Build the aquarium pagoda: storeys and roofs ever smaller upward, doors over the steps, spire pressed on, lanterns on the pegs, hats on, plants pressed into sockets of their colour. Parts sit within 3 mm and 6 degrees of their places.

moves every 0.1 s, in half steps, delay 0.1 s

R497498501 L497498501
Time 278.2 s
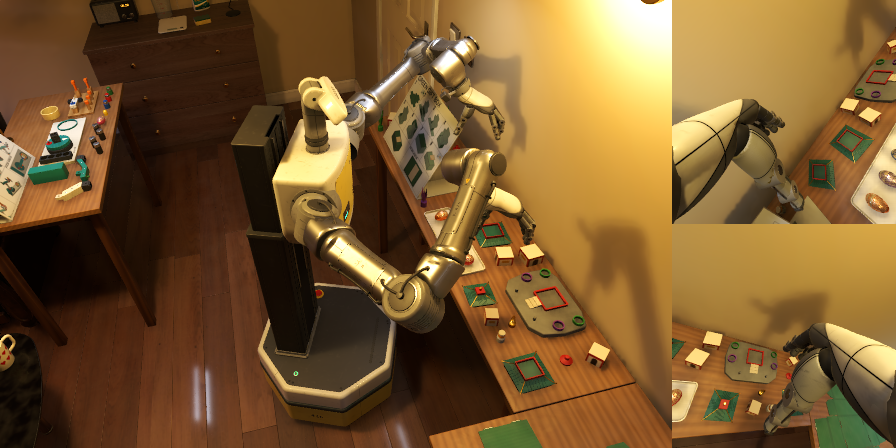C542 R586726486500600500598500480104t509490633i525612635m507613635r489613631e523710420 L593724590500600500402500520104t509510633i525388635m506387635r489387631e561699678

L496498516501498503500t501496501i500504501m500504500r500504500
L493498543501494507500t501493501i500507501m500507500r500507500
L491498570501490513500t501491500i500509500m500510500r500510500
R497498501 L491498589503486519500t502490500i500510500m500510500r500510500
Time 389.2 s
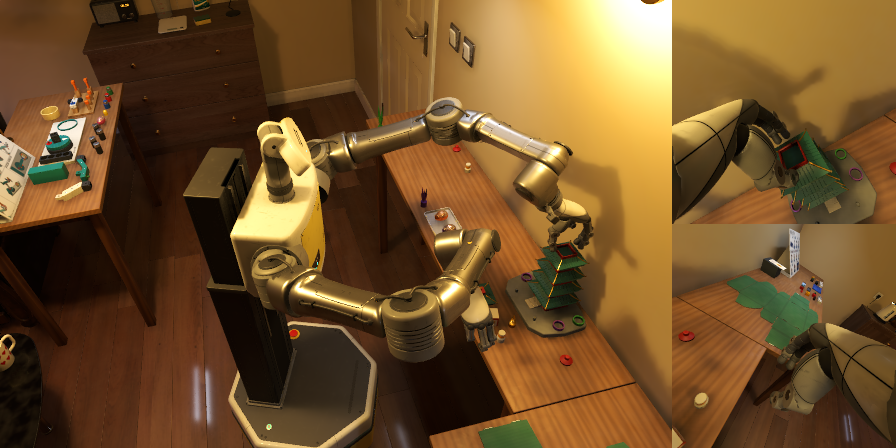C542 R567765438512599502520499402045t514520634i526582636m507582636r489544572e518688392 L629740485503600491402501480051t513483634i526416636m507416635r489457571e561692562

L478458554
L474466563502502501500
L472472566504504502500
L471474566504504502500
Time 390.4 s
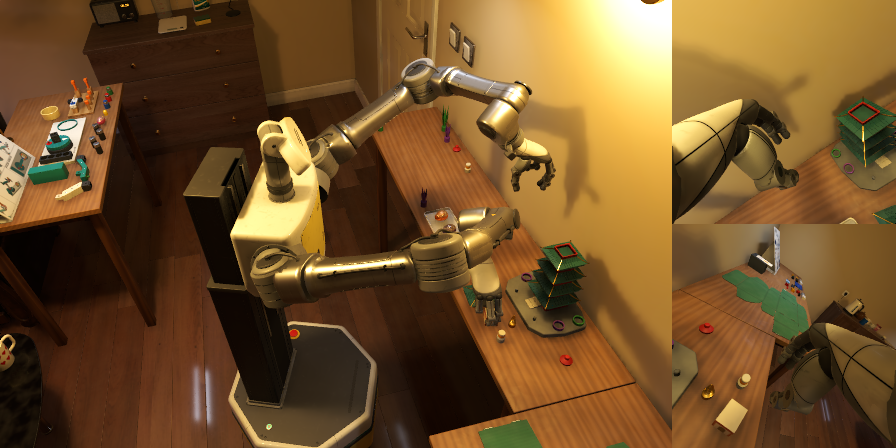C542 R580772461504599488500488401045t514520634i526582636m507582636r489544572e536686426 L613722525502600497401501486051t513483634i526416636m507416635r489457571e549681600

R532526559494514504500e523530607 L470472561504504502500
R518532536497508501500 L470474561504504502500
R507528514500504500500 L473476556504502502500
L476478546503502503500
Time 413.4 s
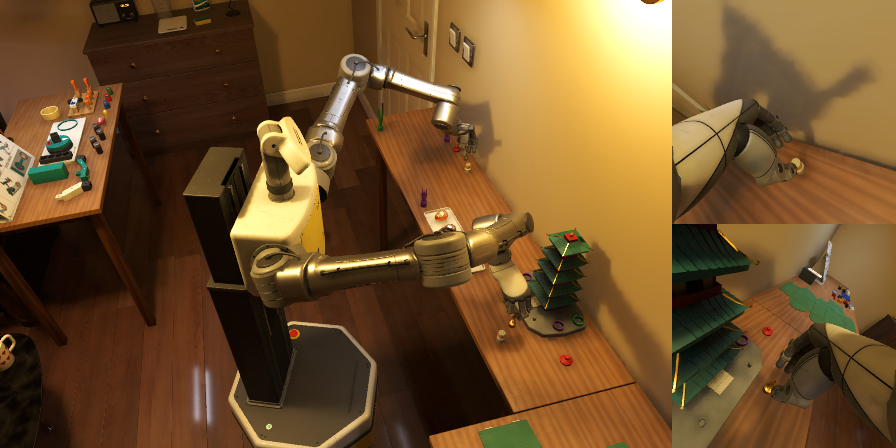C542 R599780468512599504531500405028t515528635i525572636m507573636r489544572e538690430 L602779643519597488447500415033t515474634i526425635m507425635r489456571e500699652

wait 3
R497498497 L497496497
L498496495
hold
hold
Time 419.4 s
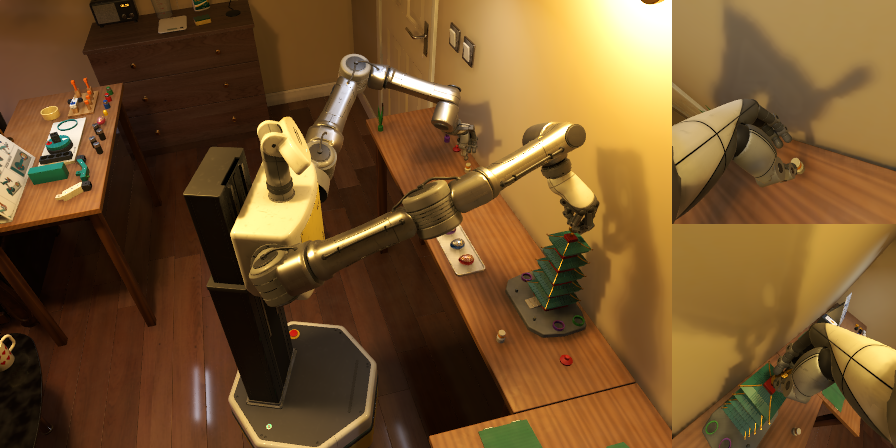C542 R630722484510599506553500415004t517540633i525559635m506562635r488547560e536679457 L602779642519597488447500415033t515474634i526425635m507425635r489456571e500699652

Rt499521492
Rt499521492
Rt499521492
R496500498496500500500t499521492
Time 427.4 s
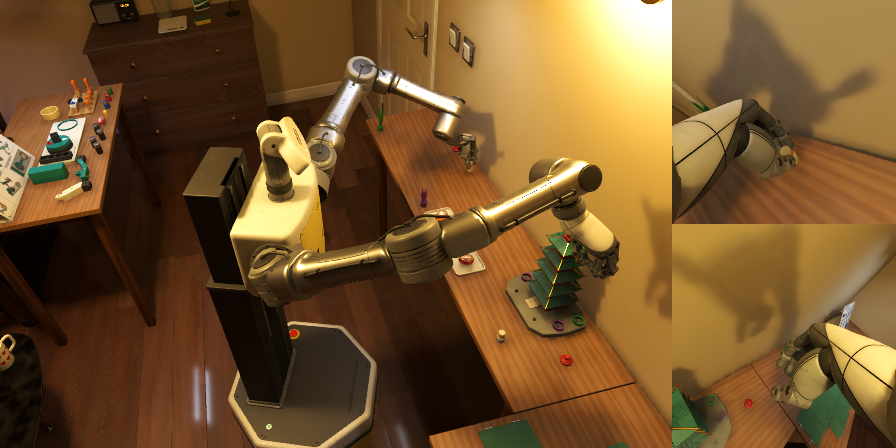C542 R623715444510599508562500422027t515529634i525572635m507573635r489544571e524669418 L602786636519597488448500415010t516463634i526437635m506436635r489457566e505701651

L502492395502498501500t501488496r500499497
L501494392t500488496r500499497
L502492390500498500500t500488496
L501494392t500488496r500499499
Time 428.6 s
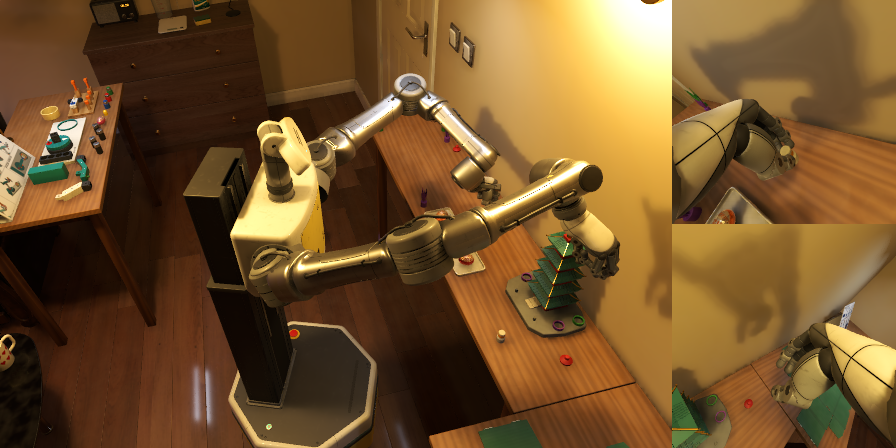C542 R623715444510599508562500422027t515529634i525572635m507573635r489544571e524669418 L605782565519597489450500413010t516462634i526437636m507436635r489454560e543705623

L501492392500498500500t500488496
L501492392t500488496e552508407
L501492392t500488496e545502402
L502492395t500488496i498507498e539504401
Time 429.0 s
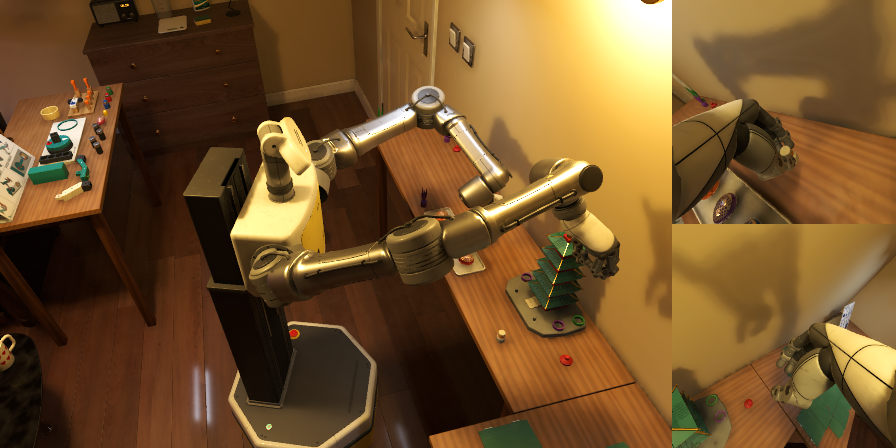C542 R623715444510599508562500422027t515529634i525572635m507573635r489544571e524669418 L606780542519598489451500413010t516463634i526438635m507437635r489454560e555707605

L501492394t500488496e534512403
L501492394t500488496
L501494394498498499500t500488496
L502494397t500488496
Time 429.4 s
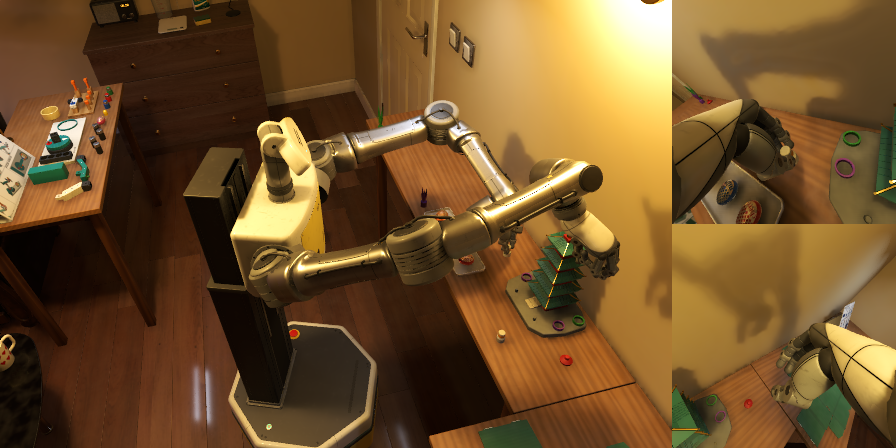C542 R623715444510599508562500422027t515529634i525572635m507573635r489544571e524669418 L607779519519598489452500412010t516463634i525437636m507437635r489454560e562708584

L501494399t500488496
L501494405t500488496
L502502423499500497500t499488496
L499518450t499488496
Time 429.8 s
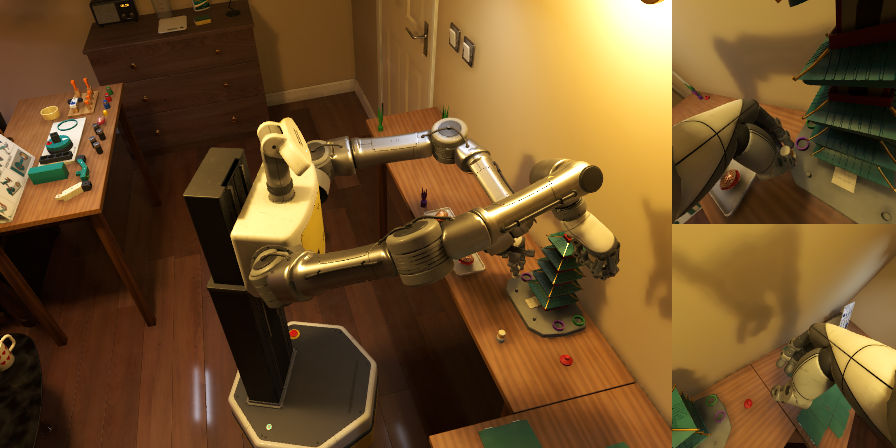C542 R623715444510599508562500422027t515529634i525572635m507573635r489544571e524669418 L608779498519598489453500412010t516463634i525437636m507437635r489454560e565710563

L499522476t499488496
Lt499488496
Lt499488496
Lt499488496
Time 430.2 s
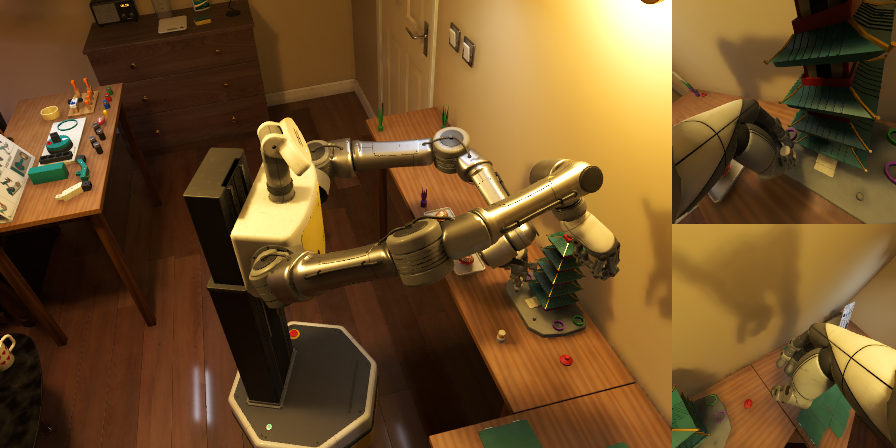C542 R623715444510599508562500422027t515529634i525572635m507573635r489544571e524669418 L608782493520597489453500412010t516463634i525437636m507437635r489454560e565712556

Lt499488496i499508497
Lt499488496
Lt499488496
Lt499488496m500505498
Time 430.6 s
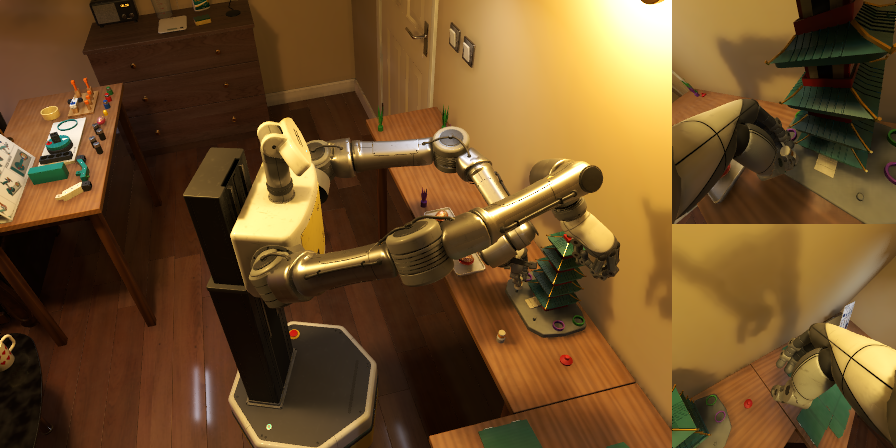C542 R623715444510599508562500422027t515529634i525572635m507573635r489544571e524669418 L608782493520597489452500412010t516463634i526438635m507437635r489454560e565712556

Lt499488496
L498500504t499488496
Lt499488496
Lt499488496
Lt499488496
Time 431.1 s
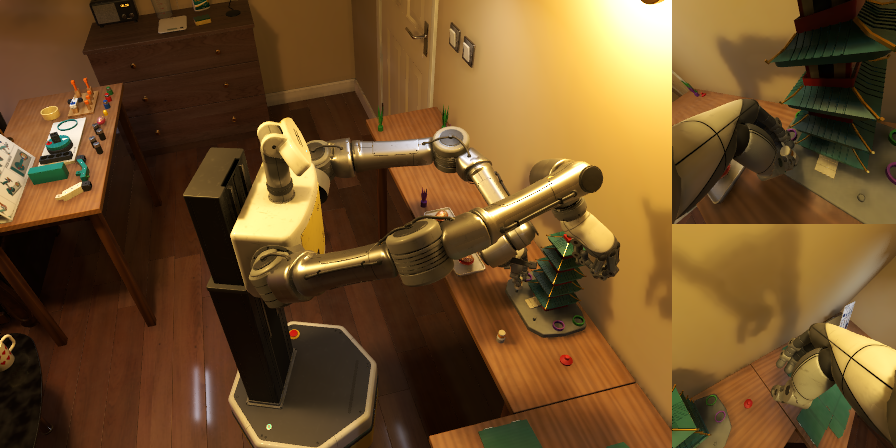C542 R623715444510599508562500422027t515529634i525572635m507573635r489544571e524669418 L608782493520597489452500412010t516463634i526438635m507437635r489454560e565712556

Lt499488496
L497498501502498501500t499488496
L497504501505498504500t499488496
L496510500508500506500t499488496
L497512501t499488496
L497514501t498488496
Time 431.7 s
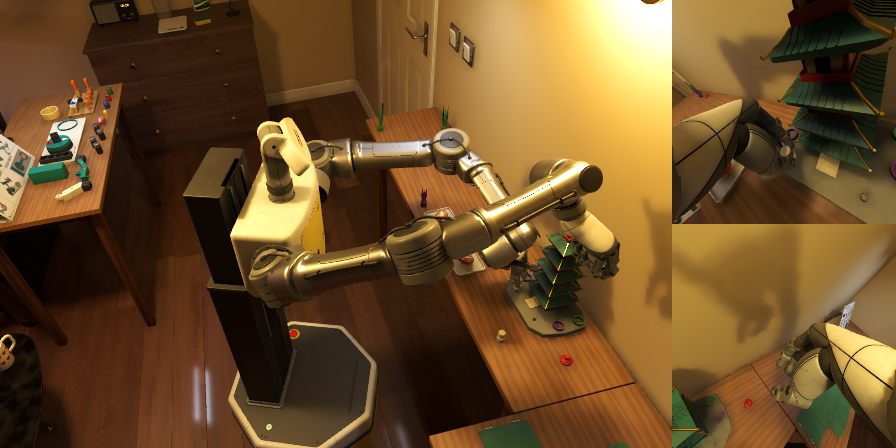C542 R623715444510599508562500422027t515529634i525572635m507573635r489544571e524669418 L608784493517598492453501412010t516463634i526438635m507437635r489454560e565713554

L499518502500500500500t498488496
L497518501t498488496
L497510501t498487496
Lt498487496
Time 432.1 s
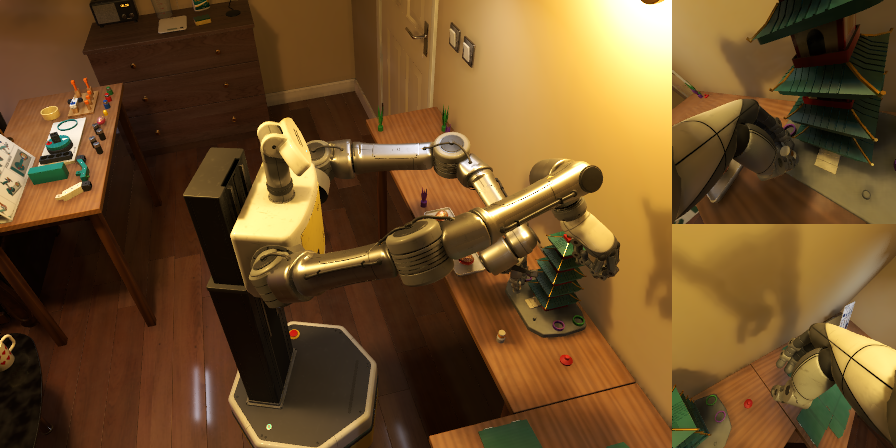C542 R623715444510599508562500422027t515529634i525572635m507573635r489544571e524669418 L608787493517598493453502412010t516463634i526438635m507437635r489454560e565715553

Lt498487496
Lt498487496
L499502502t499490497i499505498m500504498
Lt500497499i500502499m500501499
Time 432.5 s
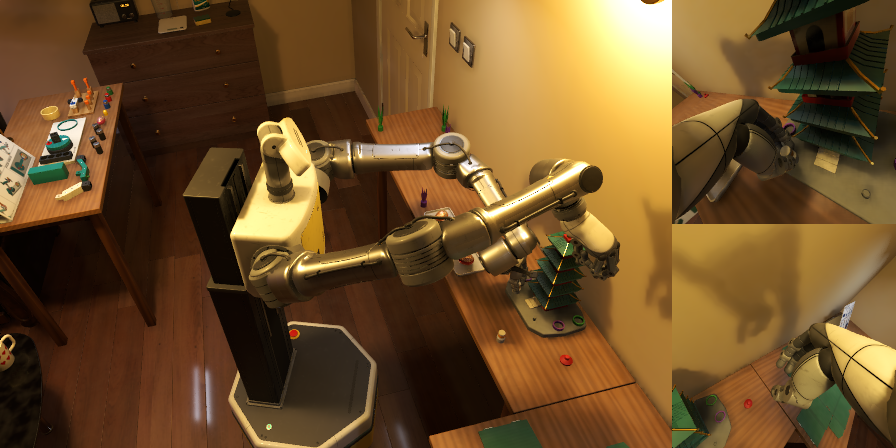C542 R623715444510599508562500422027t515529634i525572635m507573635r489544571e524669418 L608788493517598493453502412010t516463634i526438635m507437635r489454560e565715553

Lt500501500i500499500m500499500
hold
L497500503m500499500
Lt500501500i500499500m500499500
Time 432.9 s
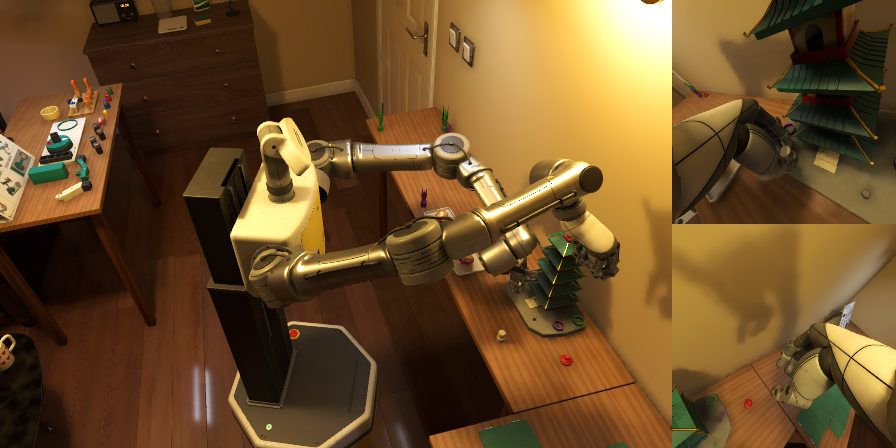C542 R623715444510599508562500422027t515529634i525572635m507573635r489544571e524669418 L608788493517598493453502412013t516465634i526437635m507436635r489454560e565716553

Lt500503500i500497500m500497500
Lt499507500i500491500m500493501r500501503
Li499492500r500502506
Lt500503500m500496500r500502508
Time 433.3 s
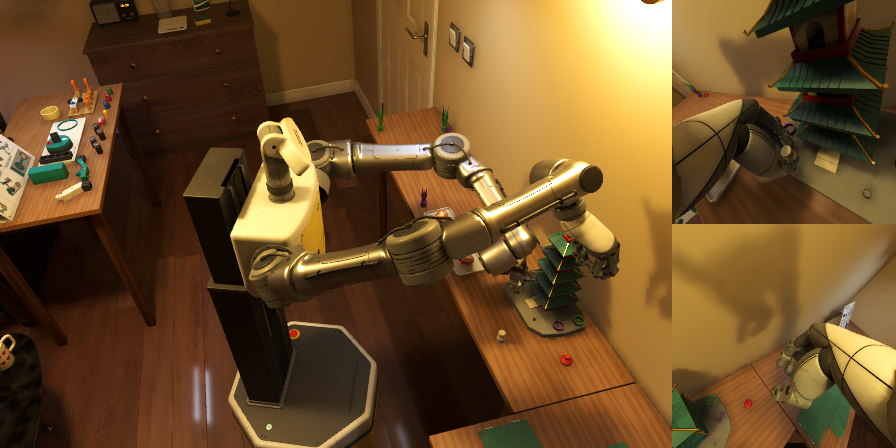C542 R623715444510599508562500422027t515529634i525572635m507573635r489544571e524669418 L608788493517598493453502412020t515468634i526433635m507432635r489454561e565716553

R495502502 L499494502i500499500r500501506
R485520505 L498478504r500501505
R475540509 L495462511
R462558513 L489460537502498501500e499466528
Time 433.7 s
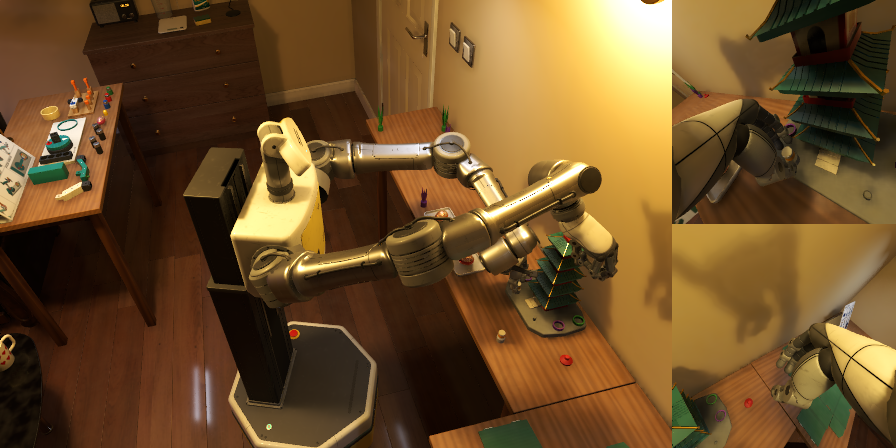C542 R622717444510599508562500422027t515529634i525572635m507573635r489544571e524669417 L608786494517598493453502412027t515471634i526428635m507428635r489456569e565714554

R454572518 L481468566e499458549
R451580519 L475482591503496503500
R450582522 L472490603503494503500
R450584521 L473496608503494503500e489468584
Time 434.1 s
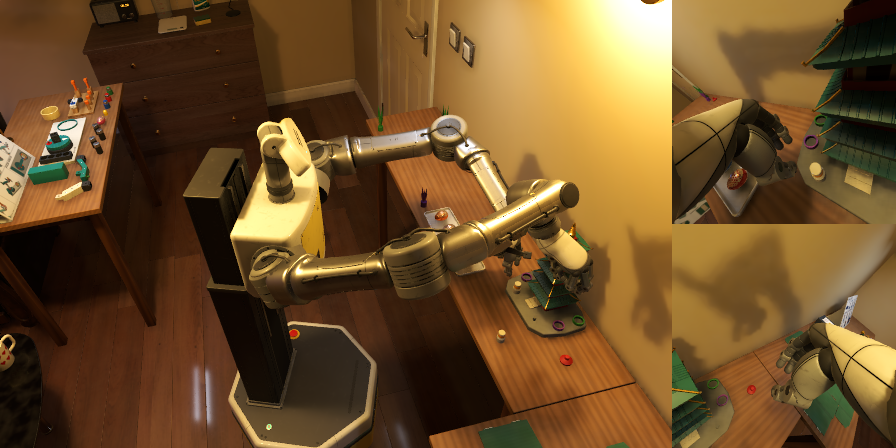C542 R613732447510599508562500422027t515529634i525572635m507573635r489544571e522671411 L605780506517598495454503411027t515471634i526428635m507428635r489457571e564706565

R449584518 L473496608503494503500e483464582
R449582518 L471494607503494503500e480476585
R449584518 L471494607502494505500
R448584520 L473496608504494506500
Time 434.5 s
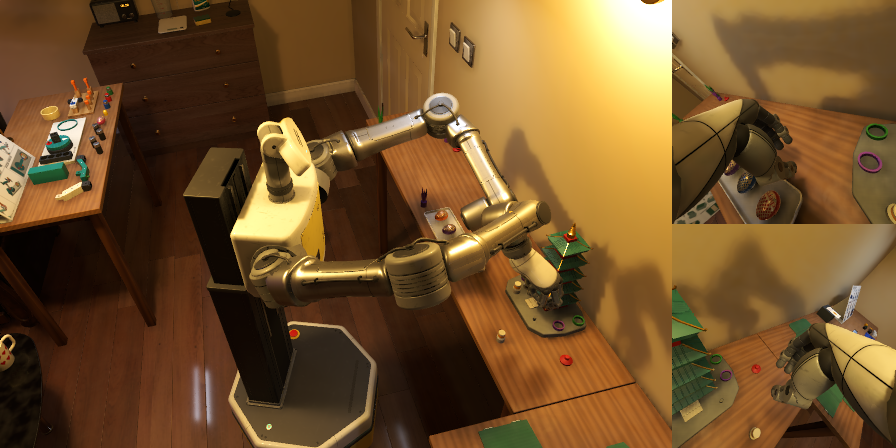C542 R603751451510599508562500422027t515529634i525572635m507573635r489544571e522674408 L599779529516599497458503409027t515471634i526428635m507428635r489457571e561700585

R449582518 L473496608505494504500
R454578516e520526508 L472496605
R460570514e520524510 L472496605503496503500
R472558510 L472494605505494504500
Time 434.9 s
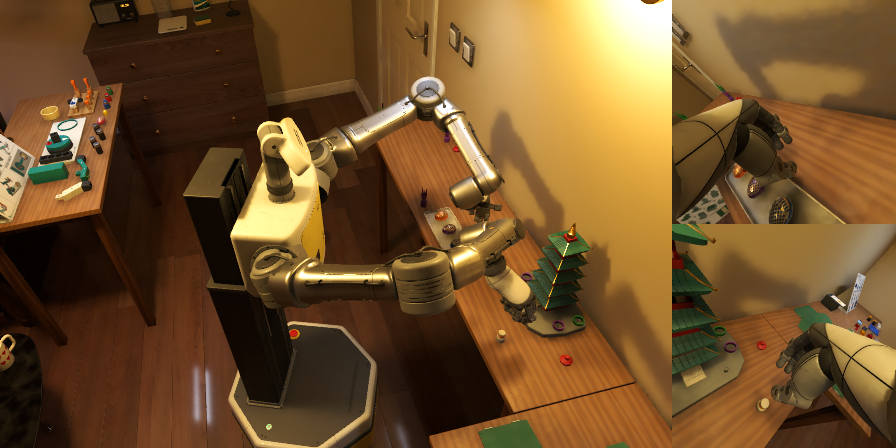C542 R592769455510599508562500422027t515529634i525572635m507573635r489544571e526679408 L593778552514599498461504408027t515471634i526428635m507428635r489457571e553697604

R485546505 L472494605505494504500
R494526500 L474496604503494503500
L479496604503494503500
L484494606504494502500
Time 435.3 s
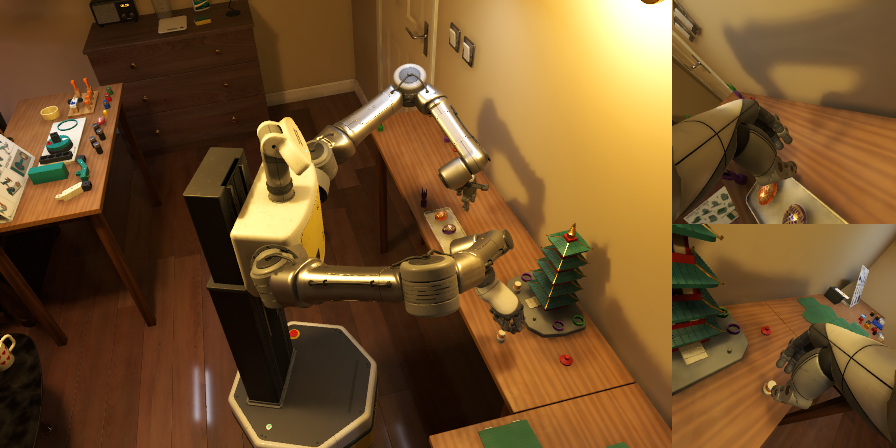C542 R589779456510599508562500422027t515529634i525572635m507573635r489544571e529684410 L587778575511599501464505407027t515471634i526428635m507428635r489457571e541695623

L490494606504494502500
L499496606503494503500
L508496605503494503500
L513496605504494502500
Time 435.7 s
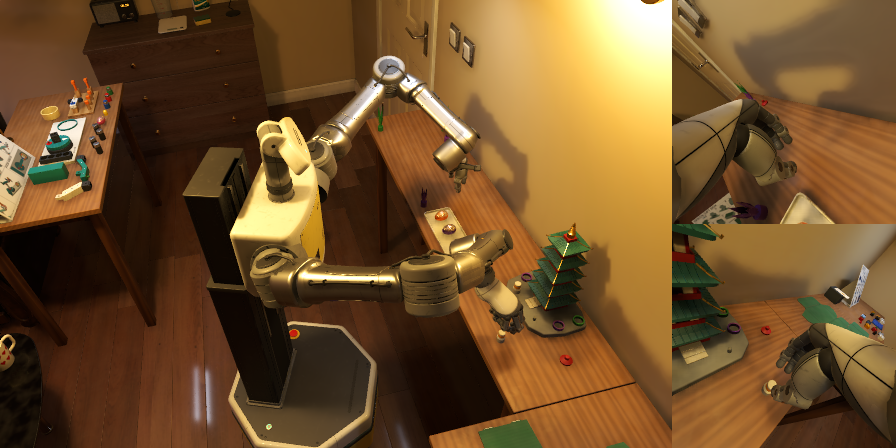C542 R589779457510599508562500422027t515529634i525572635m507573635r489544571e529684410 L585777598509600503468506405027t515471634i526428635m507428635r489457571e526695637

L515496606504496502500
L515498604504496502500
L517496605502494501500
L517496605502494501500
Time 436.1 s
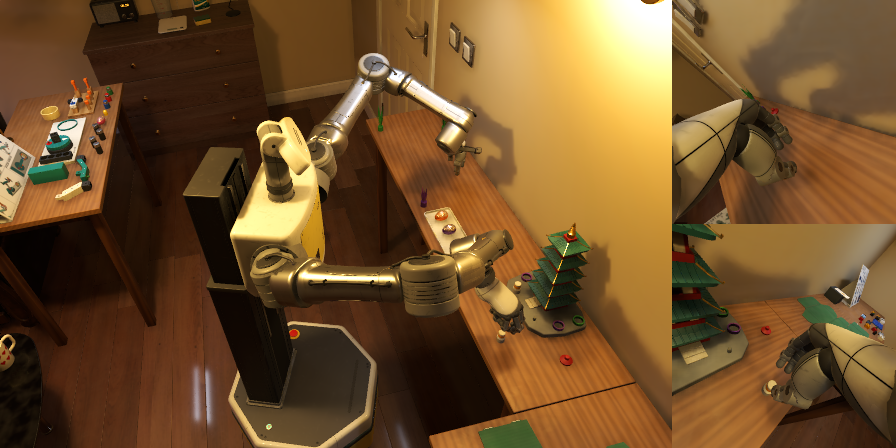C542 R589779457510599508562500422027t515529634i525572635m507573635r489544571e529684410 L589777622506600505471506404027t515471634i526428635m507428635r489457571e515696645

L515496604504494502500
L515496604
L517496605504496502500
L517496605504494502500
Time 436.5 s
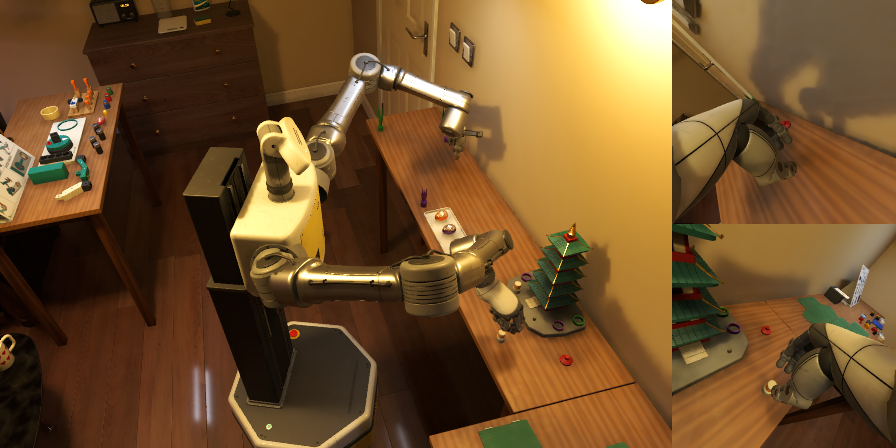C542 R589779457510599508562500422027t515529634i525572635m507573635r489544571e528684410 L592777645504600506475507403027t515471634i526428635m507428635r489457571e508697649

L518498603e505502498
L518498598503496499500
L515496589503496499500
L509510562503496499500
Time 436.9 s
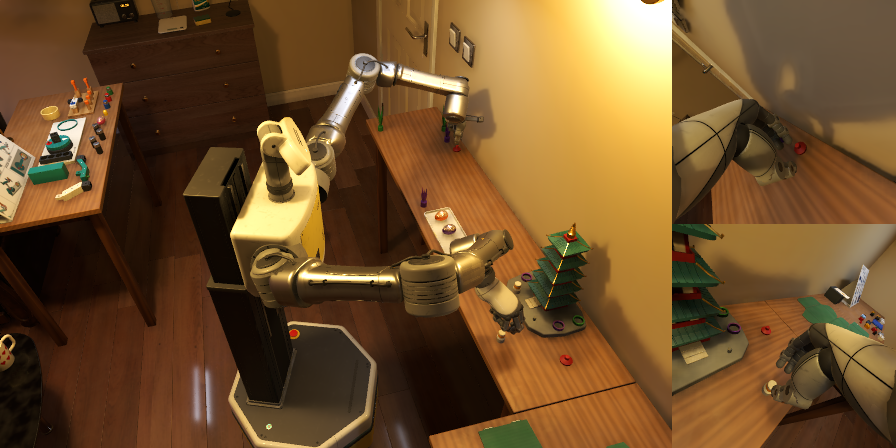C542 R589779457510599508562500422027t515529634i525572635m507573635r489544571e528684410 L596777668502600508478508403027t515471634i526428635m507428635r489457571e508698649

L507522535503498499500
L504518512
L502504501
hold
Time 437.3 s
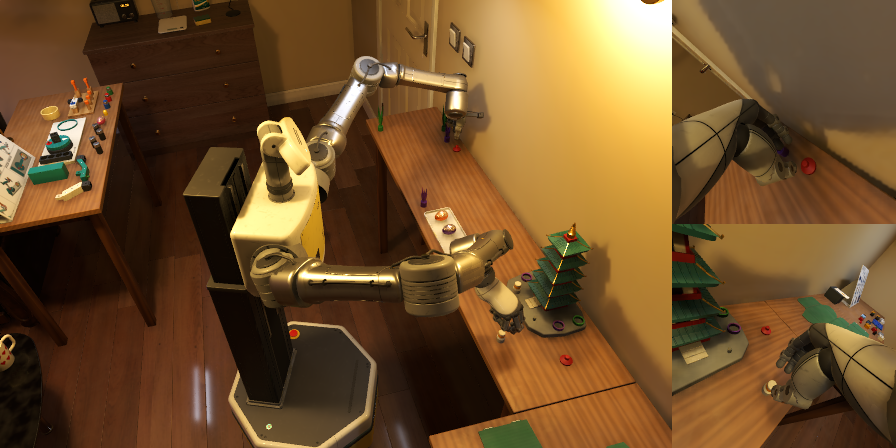C542 R589779457510599508562500422027t515529634i525572635m507573635r489544571e528684410 L598781678501600508480508402027t515471634i526428635m507428635r489457571e510700648

hold
hold
hold
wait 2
R497498501 L498496495
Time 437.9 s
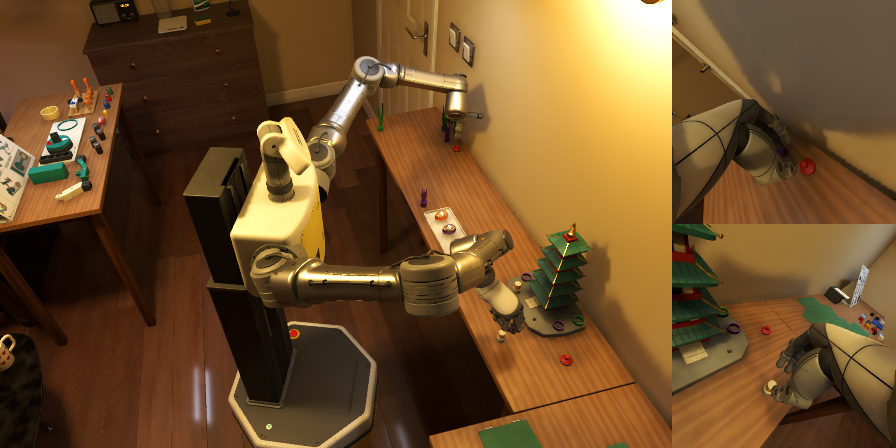C542 R589779457510599508562500422027t515529634i525572635m507573635r489544571e528684410 L598781678502600509480509402027t515471634i526428635m507428635r489457571e510700648

hold
L497496497
hold
hold
R499516497
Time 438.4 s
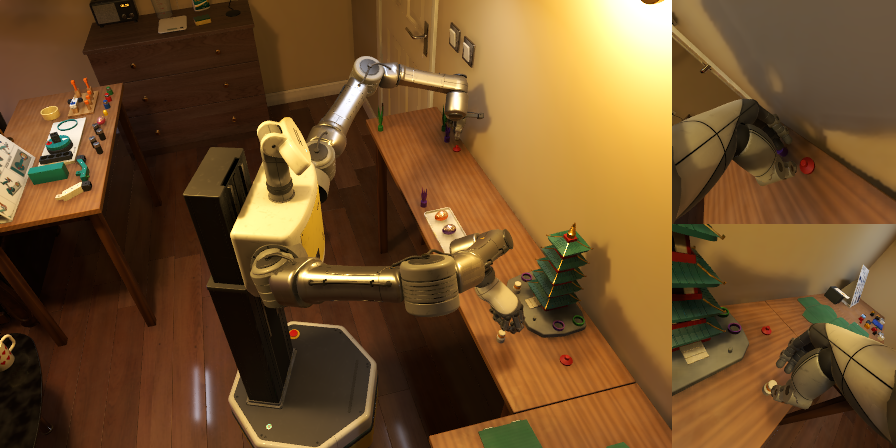C542 R589779457510599508562500422027t515529634i525572635m507573635r489544571e529684410 L598781677502600509480509402027t515471634i526428635m507428635r489457571e510700648

R500534496
R500544494
R500546496
R499538497
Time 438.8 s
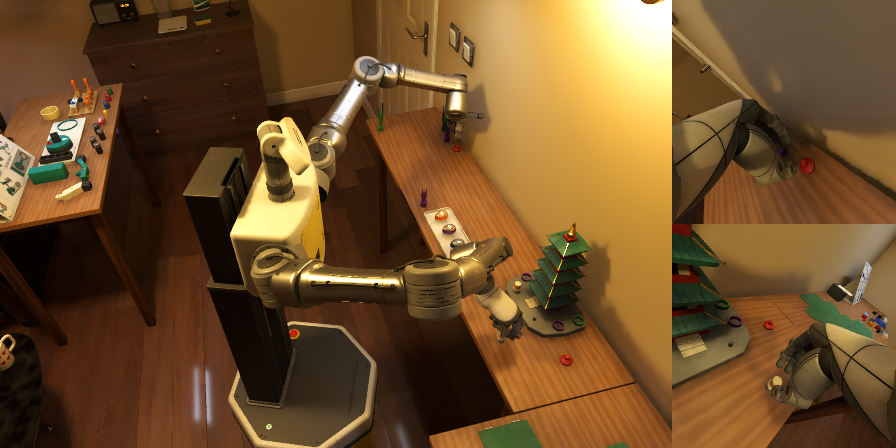C542 R589785456509599508562500422027t515529634i525572635m507573635r489544571e530688410 L598781677502600509480509402027t515471634i526428635m507428635r489457571e510700648

R496528498
R496514498
hold
hold
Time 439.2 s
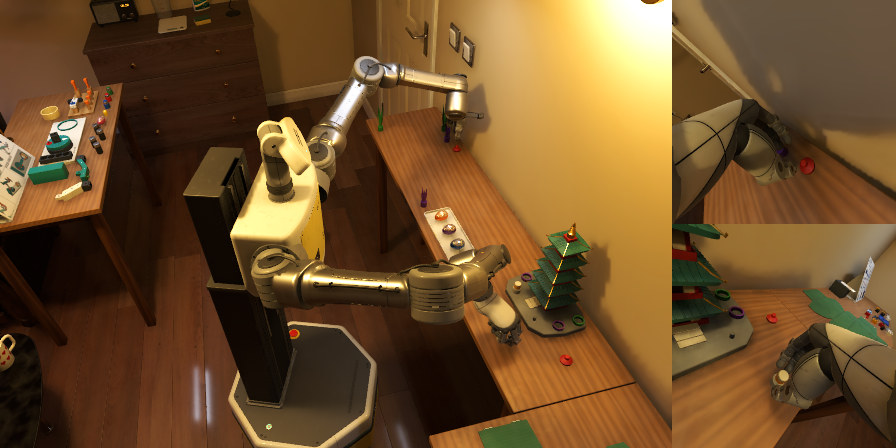C542 R589792456510599508562500422027t515529634i525572635m507573635r489544571e532692411 L598781677502600509480509402027t515471634i526428635m507428635r489457571e510700648

hold
Rt500503500i500498500m500496500
Rt501506500i500494500m500495500
Rt501504500i500491500m500495500
Rt501504500i500496500m500495500
Rt501504500i500496500m500495500
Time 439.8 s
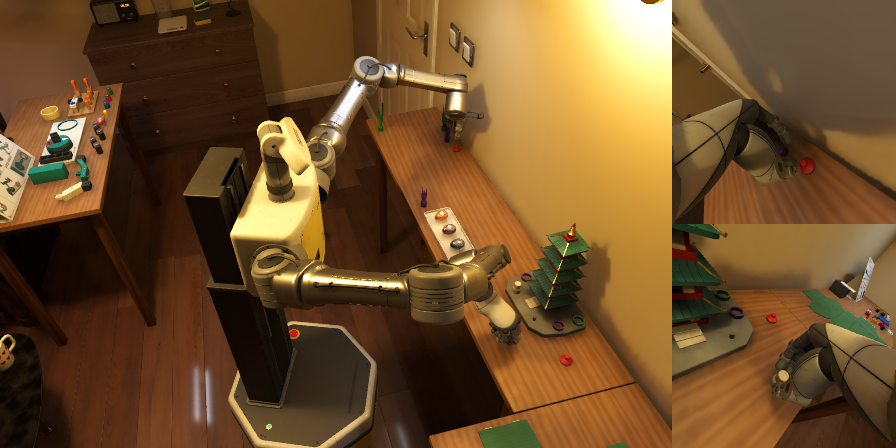C542 R589792456510599508562500422018t516534634i525567635m507568635r489544571e532692411 L598781677502600509480509402027t515471634i526428635m507428635r489457571e510700648

hold
Rt500502499i500499500m500499499
Rt500506498i499498499m500497498r500500498
Rt501511496i499496498m499495497r500500497
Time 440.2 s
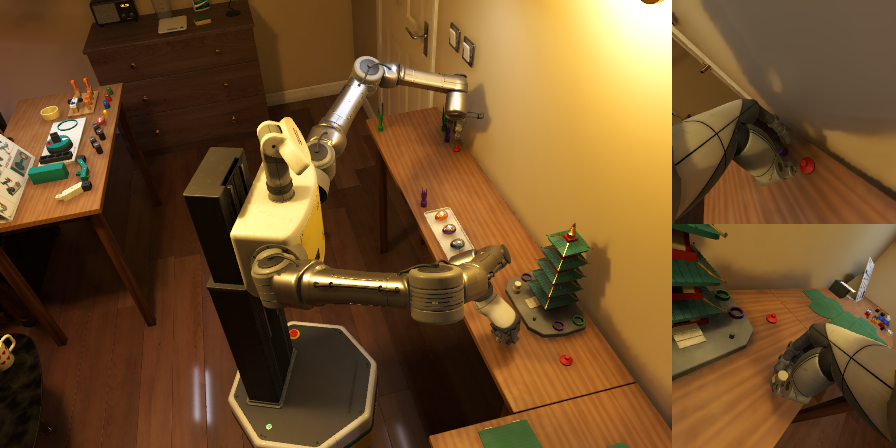C542 R589792456510599508562500422013t516535634i526564635m507565636r489544571e532692411 L598781677502600509480509402027t515471634i526428635m507428635r489457571e510700648

Rt501511496m499494497r500500497
R500490500t500508498m500495498r500500497
R502474501t500507498r500500497
R513460505t500507498r500500497
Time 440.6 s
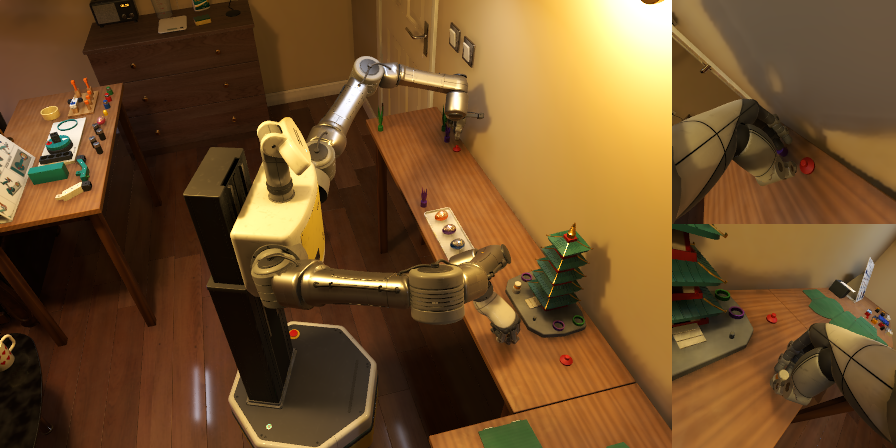C542 R589791456510599508562500422010t516537633i525563635m507565635r489544567e532692411 L598781677502600509480509402027t515471634i526428635m507428635r489457571e510700648

R533458514500498500500t500507498r500501497
R555464525500496500500t500507498r500501497
R569470531500494500500t500507498r500501497
R576474531501494498500t500508498
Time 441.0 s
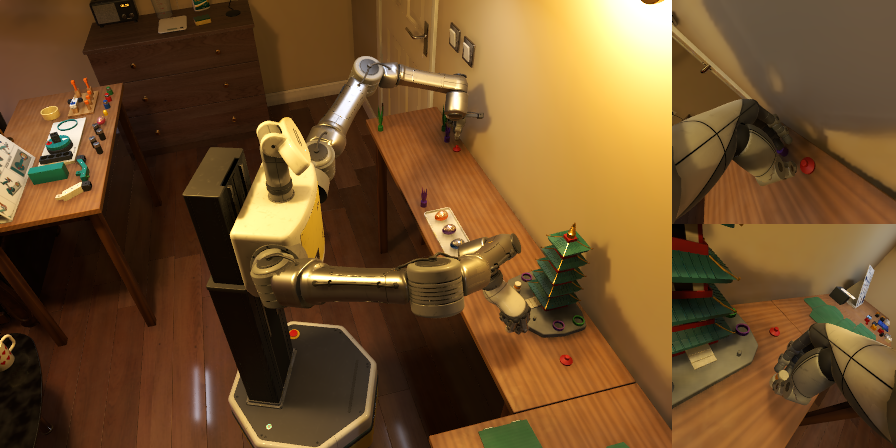C542 R596783459509599508563500423011t516537633i525563635m507565635r489545563e533689414 L598781677502600509480509402027t515471634i526428635m507428635r489457571e510700648

R572476530501496498500t500510497m499494498r500501498
R555488525501496498500t500511497i499495499m499493498
R534508516t500511496m499493497r500501499
R518518508t500511497m500493497
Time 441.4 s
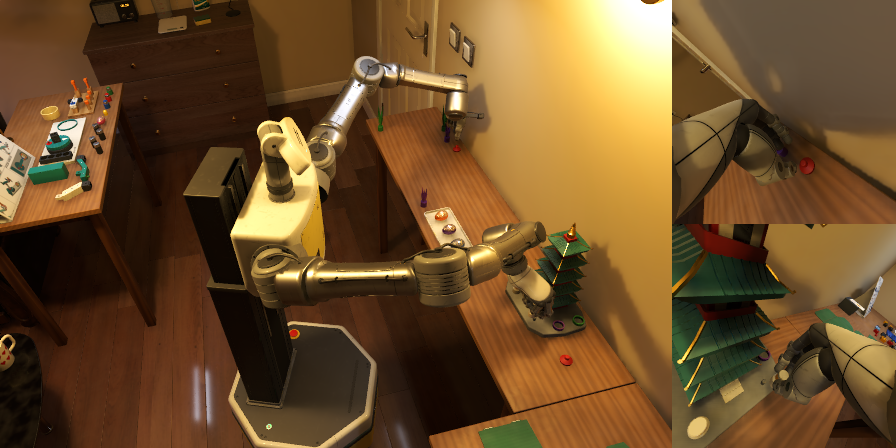C542 R612779466508599508566500425010t516537633i525563635m506564635r489546560e537692422 L598781677502600509480509402027t515471634i526428635m507428635r489457571e510700648

Rt500509497
Rt499508498i500496499m500494498
Rt499508498i500497499m500495498
Rt499508498
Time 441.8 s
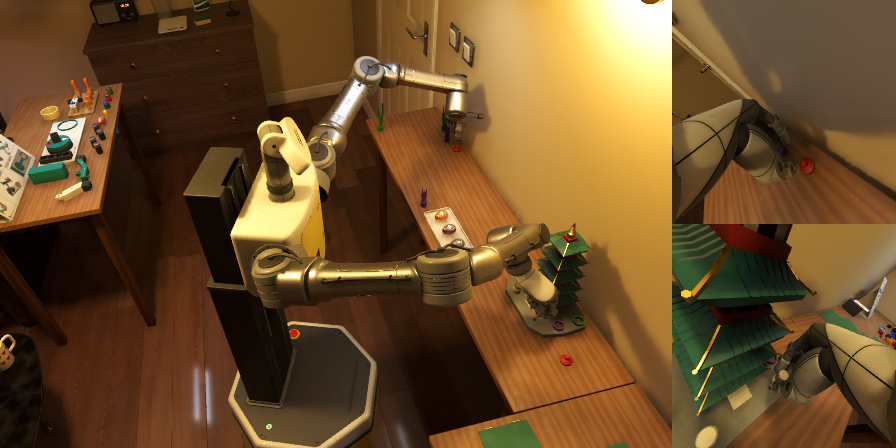C542 R614782467509599508566500425010t516537634i525562635m507564635r489546560e538695424 L598781677502600509480509402027t515471634i526428635m507428635r489457571e510700648

Rt499508498
Rt499508498
R498502499t499508498 L498506499t500498500i500502500m500502500
R497508501496500498500t499509497e506502518 L499522497t500497500i499502500m500501500
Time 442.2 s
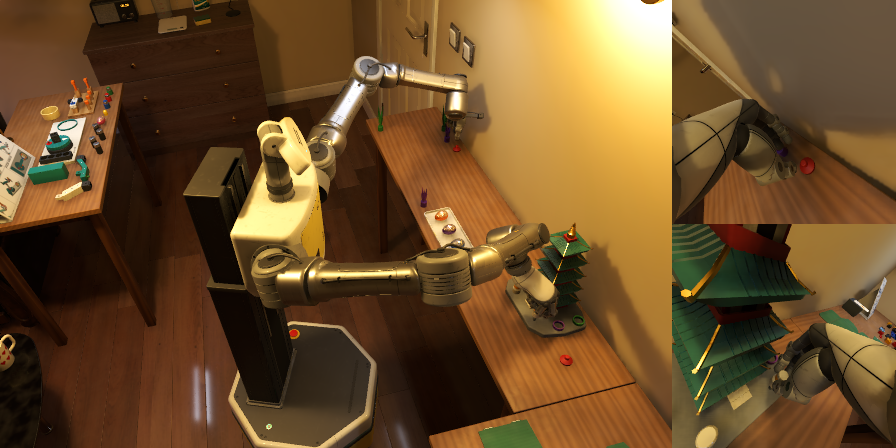C542 R614782467509599508566500425010t516537634i526562635m507564635r489546560e538695424 L598781677502600509480509402027t515471634i526428635m507428635r489457571e510700648

R497514503t499509497 L499538497t500500501i500501500
R497514501t499508497 L500546500t499500500i500501500
R496516498498500499500t499508498 L498542499t500494498i500504499m500503499r500499499
R496518498t499508498 L497532497t500499500i500501500m500501500r500500501
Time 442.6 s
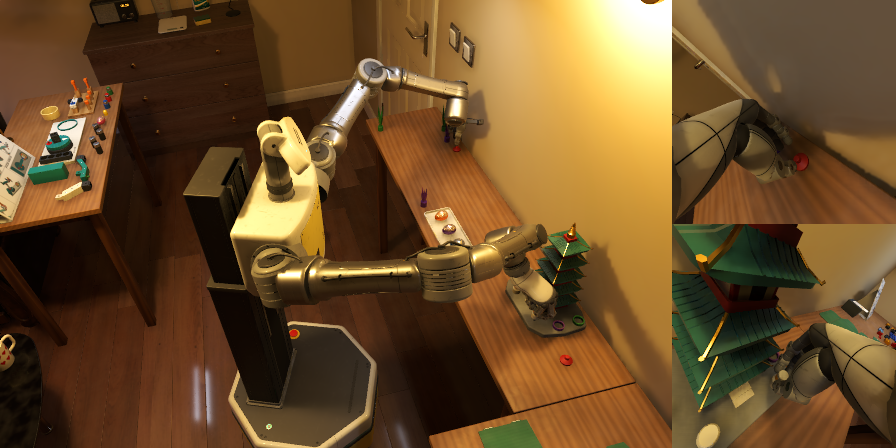C542 R614784468510599506566498425010t516537634i526562635m507564635r489546560e539695426 L598789677502600509480509402025t515470634i526430635m507429635r489457571e513702648

R496514498t499508498 L497520497i500499500r500500501
R498506499t499508498
Rt499508498
Rt499509497
